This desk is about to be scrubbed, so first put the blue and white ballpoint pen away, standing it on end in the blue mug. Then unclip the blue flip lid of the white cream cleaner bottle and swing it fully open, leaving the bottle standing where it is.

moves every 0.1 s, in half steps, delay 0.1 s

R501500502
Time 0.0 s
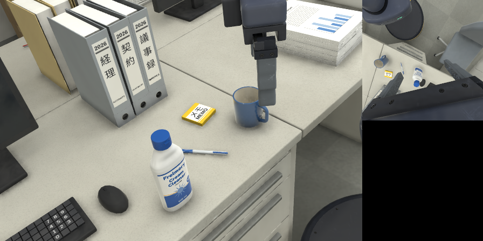C539 R516579359500600500493500400110e594511390

R500506506
R498514513500500500492
R494532527500502500500
R492550539500504503492
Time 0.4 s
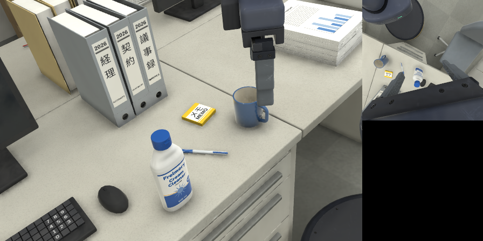C539 R516583362500600500492500400102e594511391

R487566552500504503500
R483576560500504503492
R483584565500506503500
R484584567501506504492
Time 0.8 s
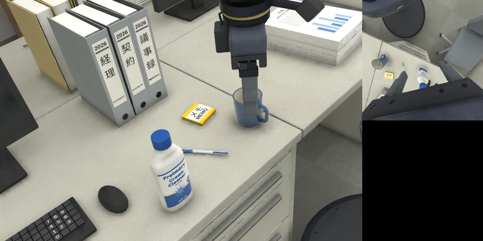C539 R512597372498600500489499401086e592511391

R484584567503506503500
R484584564503504503492
R484586564501504504500
R484586564500506503492
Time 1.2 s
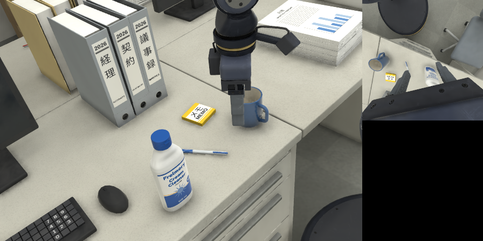C539 R508618388496600500485500401070e581513393

R484584564500506503500
R483584565501506504492
R483584563
R483588565503504503493
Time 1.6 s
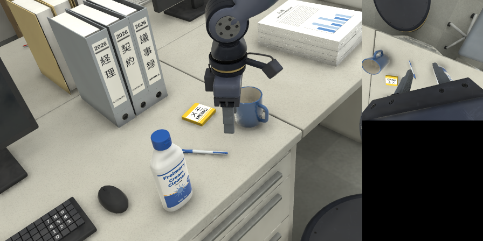C539 R504637402494600500481499402053e567518397

R481588567501506504500
R482584564501506504494
R483578560501506504500
R485568553
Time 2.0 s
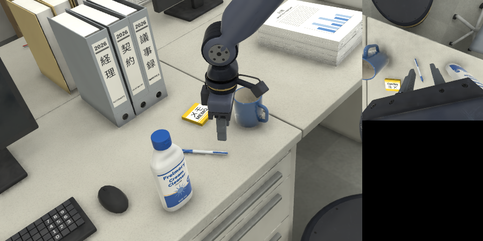C539 R500655415492600501477499403040e552528405

R490556543501504502500
R492536528
R496516514
R500506506501500502503
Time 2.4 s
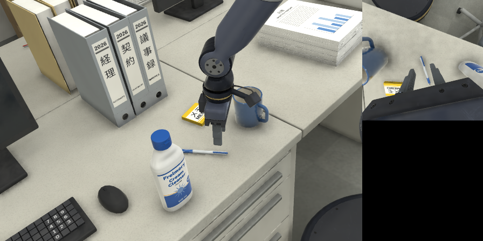C539 R498664422492600502475500403040e545534410

hold
hold
R500498500500500500495
hold
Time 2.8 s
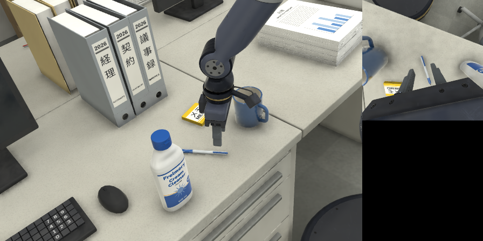C539 R498665422491600502475500403041e545534410

hold
R503498500
hold
R501502502500500500497
R500512500
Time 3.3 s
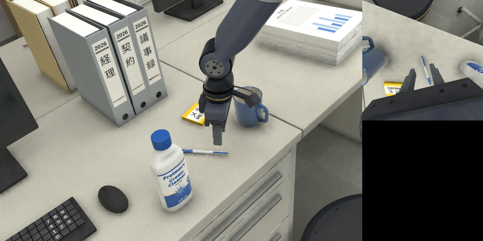C539 R498665422491600502475500403035e545534410

R500524500500500500494
R500542500
R500554500
R500550500
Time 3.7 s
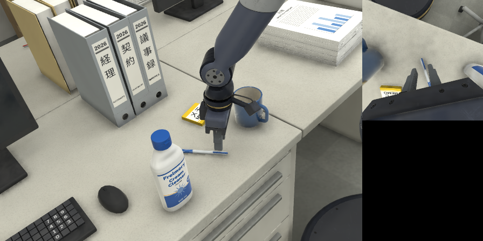C539 R498672422492600502475500403029e542537411

R501538502
R503524500
R500512500498500501503
R500504500
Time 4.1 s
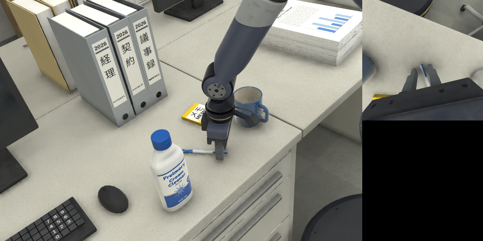C539 R498679422492600502475500403030e536544412

R501500502501500502495
hold
R502498499500500500472
hold
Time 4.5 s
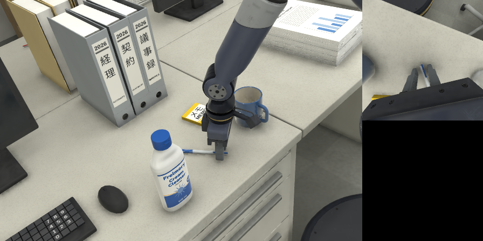C539 R498680422491600502476500403019e536544412

hold
hold
hold
hold
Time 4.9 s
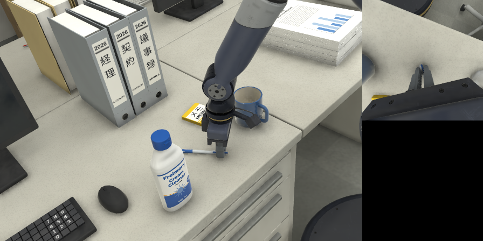C539 R498680422491600502476500403009e536544412

hold
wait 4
R503498500
hold
hold
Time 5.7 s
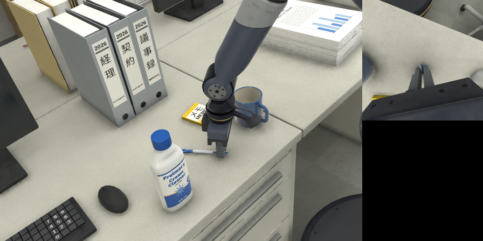C539 R498680422491600502476500403009e536544412

R501498502
R501492502
R501482502
R504466502500498494500
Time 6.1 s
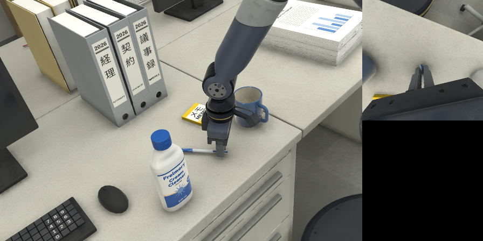C539 R498678422491600502476500403009e537543412

R507450502501496489500
R510432505501492480500
R515418508502488475500
R516412510502486469500
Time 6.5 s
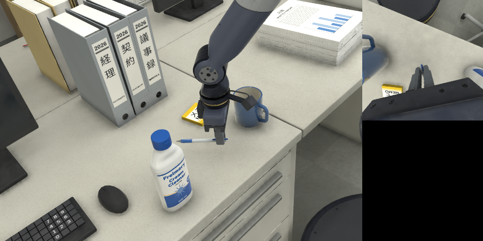C539 R499666423502600503480503402009e541537411

R518408511502484466500
R518404511504484465500
R517404514504484465500
R520412517502484463500
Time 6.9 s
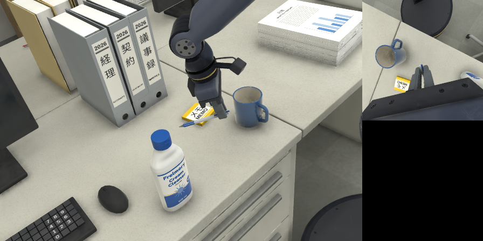C539 R503644426528596507495509401009e548531408

R523424520502486463500
R528444526504486465500
R532460533504484465500
R536478538502484463500
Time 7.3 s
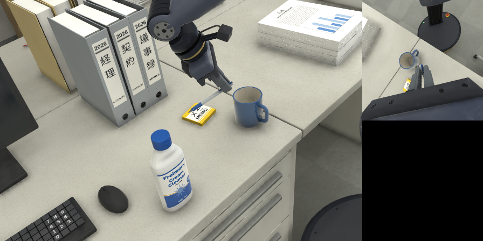C539 R508631430548587513507511401009e547532407

R537488542504484462500
R538494544504484465500
R538494544502484466500
R538492544504484465500
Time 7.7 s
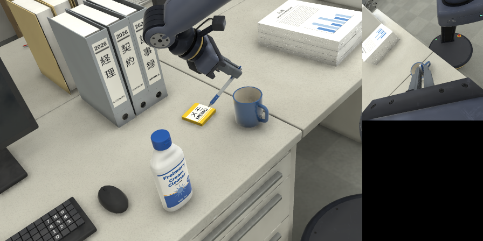C539 R516628441569569523523509403009e541538411

R537490545504484465500
R537490545504484465500
R535490543504484468500
R531492539503486470500
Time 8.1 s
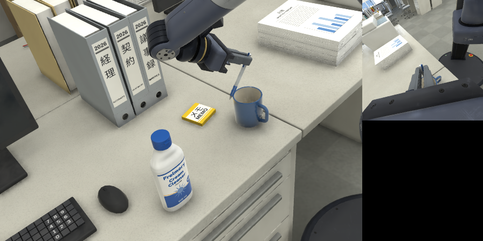C539 R523627450580551533535505406009e538542413

R528492532502488475500
R520494523503492482500
R512496514502494487500
R507498508
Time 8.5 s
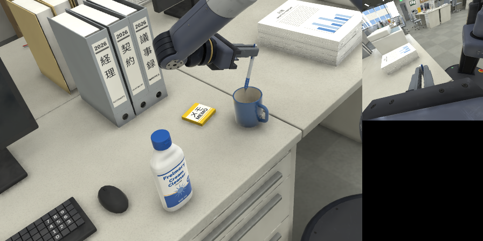C539 R527625456585535540543500410009e535546415

hold
hold
hold
R502510499
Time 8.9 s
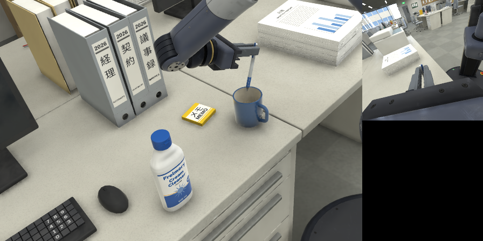C539 R528625457585535541543500410009e535546415

R502524499
R502542499
R501558502
R501570502
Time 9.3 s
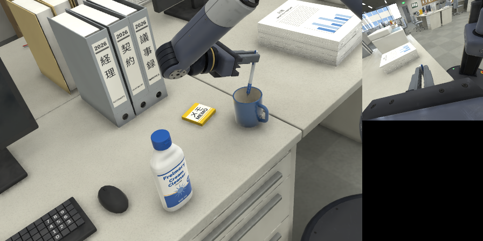C539 R528634457585534541543500410009e532551416

R500570500
R502564499
R503554500
R503542500
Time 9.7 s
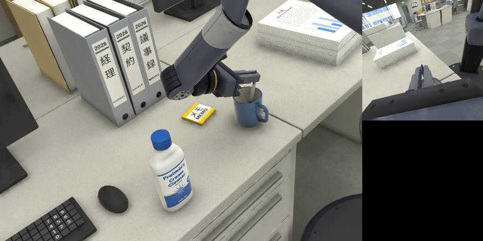C539 R528648457585534541543500410009e526561418

R503530500
R503518500
R501508502
R500502500
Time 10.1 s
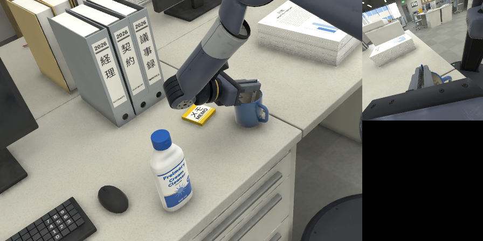C539 R528653457585535541543500410009e525564419

R502500499
hold
hold
R503500500500500500514
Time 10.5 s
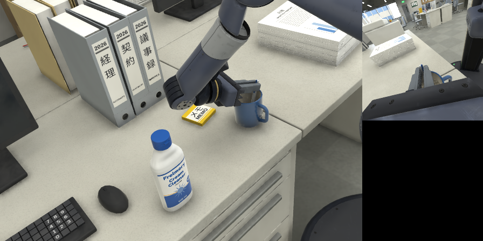C539 R527653457585535541543500410009e525564418

R503500500500500500508
hold
hold
hold
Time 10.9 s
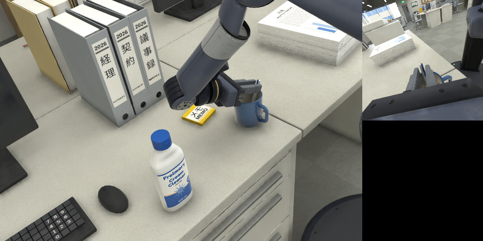C539 R528653457585535541543500410017e525564419

hold
R497490497
R489480494500500500506
R478466487498500501500
R470454478497498505505
